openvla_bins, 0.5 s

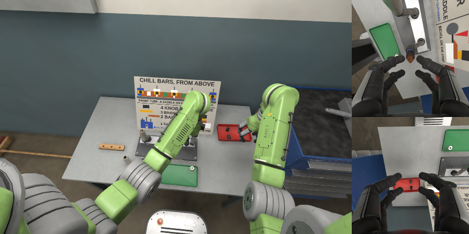R 319 86 703, 0 57 82, -100 -7 4, 35, tips 18 -26 146, 18 26 146, -18 26 146, -18 -25 146. L 72 96 769, 0 58 82, 39 -75 53, 23, tips 19 20 147, 18 -20 147, -18 -20 147, -18 19 147. Base. Head 5 55. Camera 1667, 0 -57 -82

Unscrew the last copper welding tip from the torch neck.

128 128 128 128 128 128 72 128 128 128 128 128 128 128 128 128 128 128 128 125 132 126 128 172 188 47 128 128 128 128 128 128 128 128 128 128 128 128 128 128 128 128 128
